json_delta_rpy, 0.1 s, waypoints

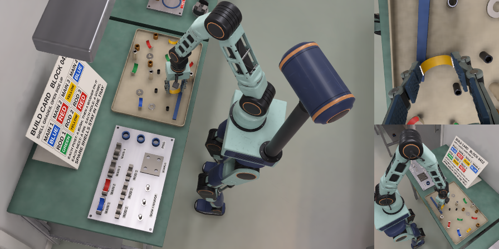R 349 -130 43, 0 0 -100, 93 37 0, 52. Base. Camera 256 789 1641, 0 -43 -90, -97 -21 10

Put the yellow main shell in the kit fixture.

{"arm": {"position": {"x": 0.9, "y": -1.1, "z": 11.5}, "rotation": {"roll": 0.0, "pitch": -0.1, "yaw": -0.5}, "grip": 0.31}, "base": {"forward": 0.0, "left": 0.5, "turn_left": 0.0}}
